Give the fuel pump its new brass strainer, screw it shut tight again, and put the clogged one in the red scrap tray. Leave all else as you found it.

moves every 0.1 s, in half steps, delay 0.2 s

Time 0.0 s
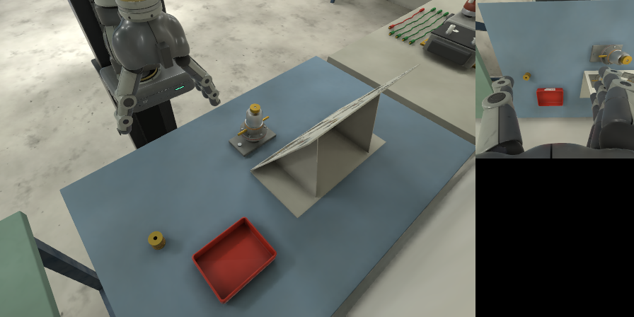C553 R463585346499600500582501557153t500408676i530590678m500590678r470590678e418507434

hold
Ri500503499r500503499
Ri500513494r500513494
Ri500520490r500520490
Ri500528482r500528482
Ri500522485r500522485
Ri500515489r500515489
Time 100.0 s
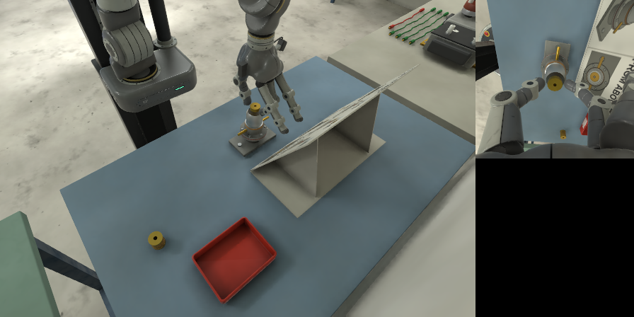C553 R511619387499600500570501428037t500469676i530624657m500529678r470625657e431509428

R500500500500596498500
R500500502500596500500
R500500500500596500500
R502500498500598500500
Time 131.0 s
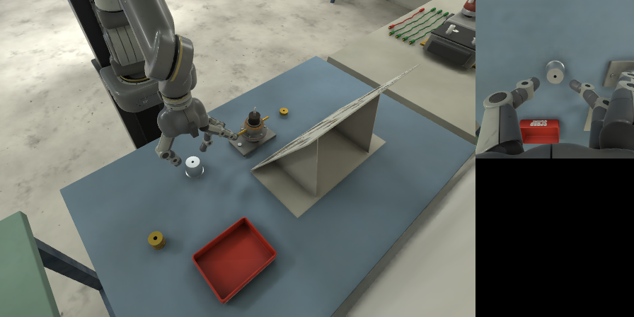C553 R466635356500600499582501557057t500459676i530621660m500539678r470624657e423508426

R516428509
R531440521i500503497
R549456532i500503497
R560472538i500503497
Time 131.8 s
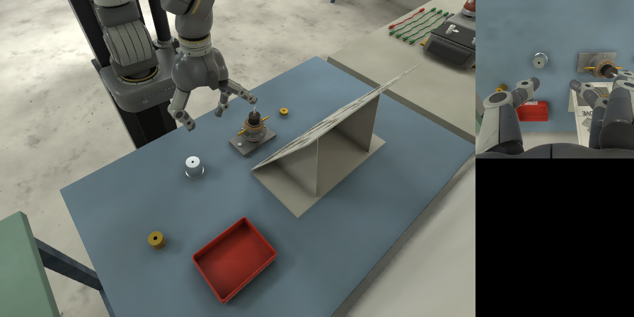C553 R479609365499600499582501557057t500459676i530617663m500539678r470625657e419507435

R564498541
R564500543
R564500545
R562508544
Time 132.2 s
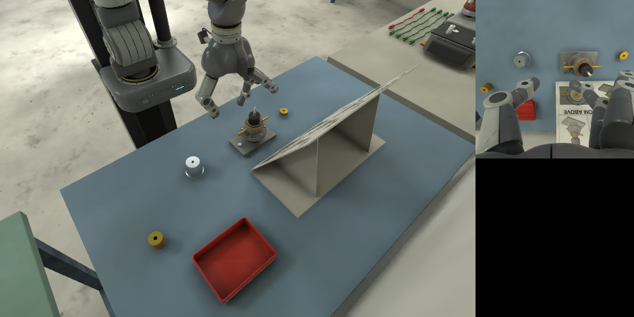C553 R494608375499600499582501557057t500459676i530619662m500539678r470625657e422507434

R558520540
R541536528500500498500
R523552517
R508556508
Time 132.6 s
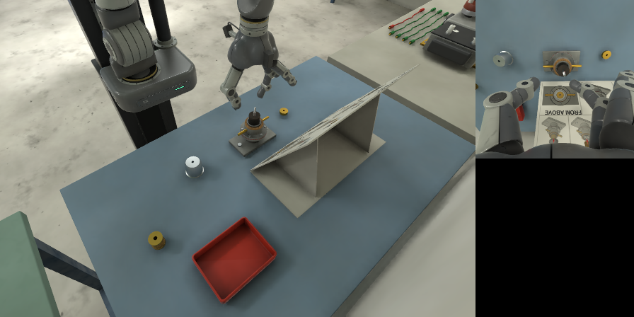C553 R507610384499600499582502557057t500459676i530619662m500539678r470625657e428508430

R504550502
R500542500
R500534500
R498526500
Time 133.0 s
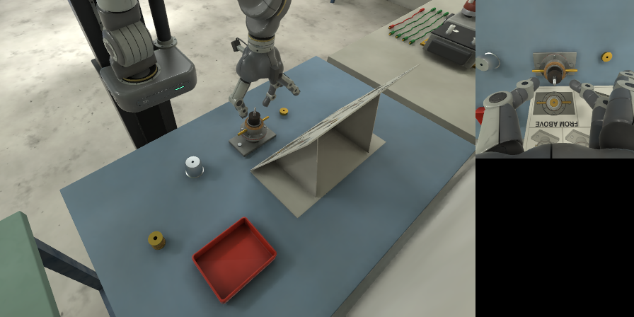C553 R511622387499600500582501557057t500459676i530619662m500539678r470625657e432509426

R498520500
R500512498
R500504498
hold
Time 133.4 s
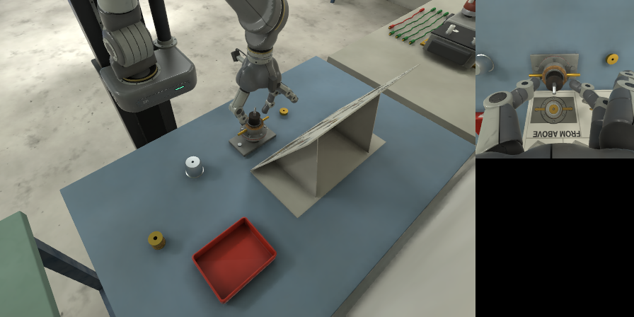C553 R511628387499600500582501557057t500459676i530619662m500539678r470625657e434510424

hold
Rt500501500m500499500
Rt500505500m500495500
R500502502
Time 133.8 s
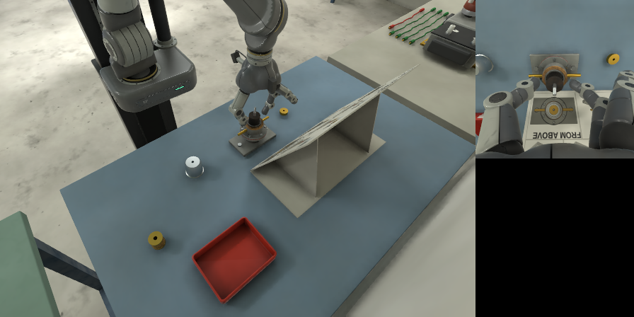C553 R511628386499600499582501557057t500459676i530619662m500539678r470625657e434510424

Rt500505500m500495500
Rt500505500m500495500
Rt500505500m500495500
Rt500505500m500495500
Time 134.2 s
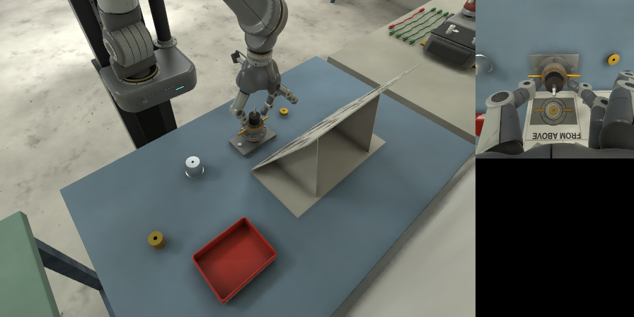C553 R511629387499600499582501557048t500463676i530619662m500534678r470625657e434510424

Rt500505500m500495500
Rt500505500m500495500
Rt500505500m500495500
Rt500505500m500495500
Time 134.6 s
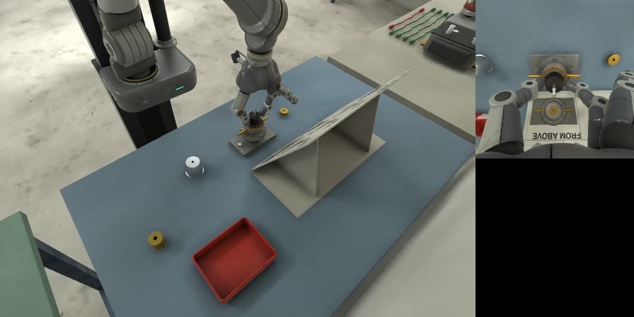C553 R511629387499600499582501557038t500468676i530619662m500529678r470625657e434510424

Rt500501500m500499500
Rt500502499i500505495m500496499r500499501
Rt500505498i500502498m500491497r500494505
Rt500507498i500498502m500488496r500493506
Rt500507498i500495504r500493506
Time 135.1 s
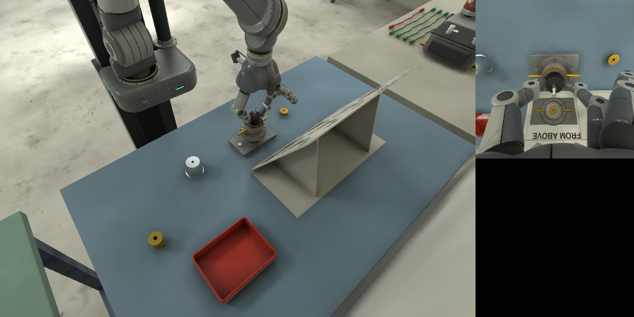C553 R511629387499600499582501557031t500472676i530619662m500526678r470624657e434510424

Rt500508498i500494504m500489497r500492506
Ri500494504r500492506
Ri500494504r500492506
Rt500507498i500492505r500492505
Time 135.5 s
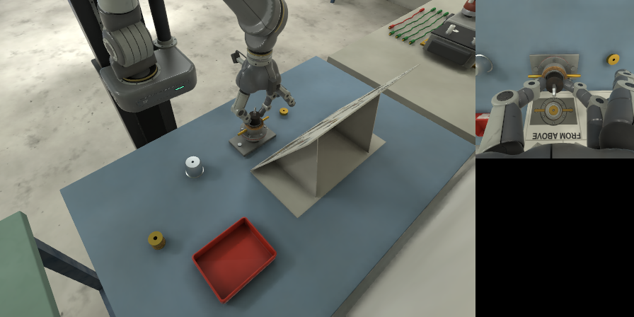C553 R511629387499600499582501557029t500472676i530614666m500524678r470617664e434510424

R500498500m500488496r500492505
R500494502i500494503r500492505
R500490502i500496502r500492504
R500490500i500496502
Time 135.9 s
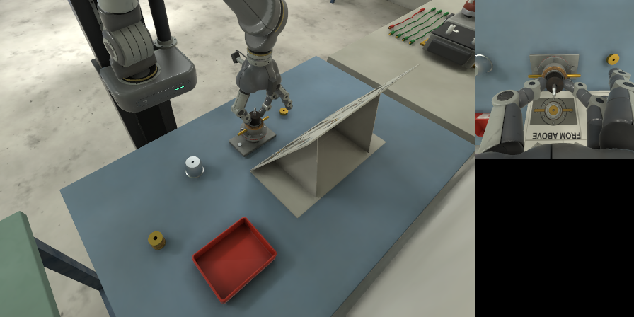C553 R511629387499600499582501557029t500473676i530604672m500525678r470606671e434510424

R502488500i500495502m500489497
R500488500r500496502
R500488500
R500488500i500497501r500496502
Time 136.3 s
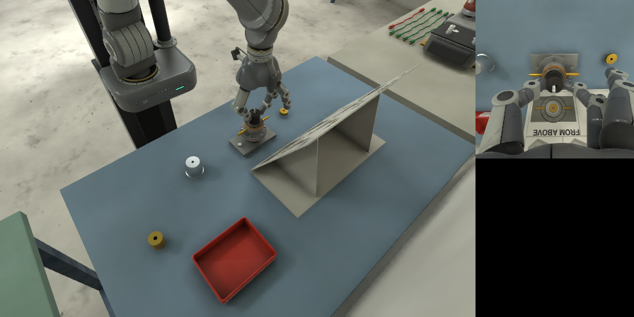C553 R511626387499600499582501557029t500473676i530599675m500524678r470599675e434510425

R500490500
R500490500
R500490498
R500488498
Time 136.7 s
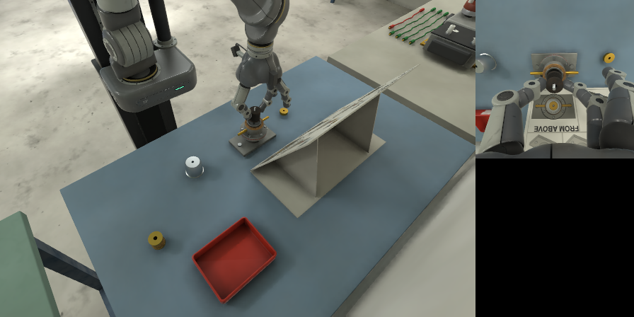C553 R511624387500600499582501557029t500473676i530595676m500525678r470595676e433509426

R500488500
R500490500
R500490500
R500488500
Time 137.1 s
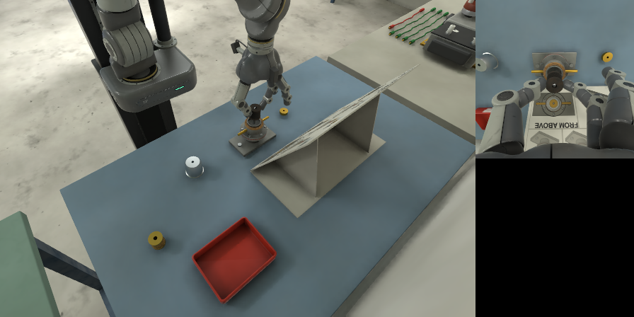C553 R511622387500600499582501557029t500473676i530595676m500525678r470595676e432509427

R500488500
R500488500
R500490500
R500490500
